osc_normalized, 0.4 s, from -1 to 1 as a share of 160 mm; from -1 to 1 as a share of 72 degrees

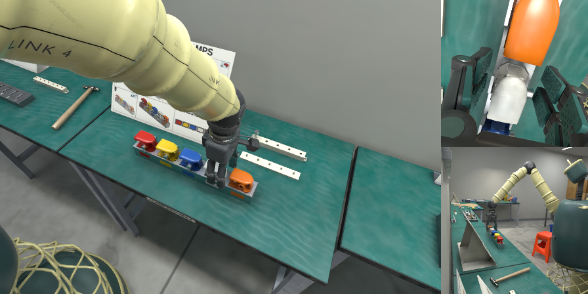R 670 -321 71, 0 0 -100, -96 -27 0, 62. Base. Camera 377 -571 637, 48 42 -77, 67 -74 1

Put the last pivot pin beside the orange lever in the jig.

[-0.002, -0.001, 0.125, 0.000, 0.000, 0.000, -0.11, 0.000, 0.000, 0.000]
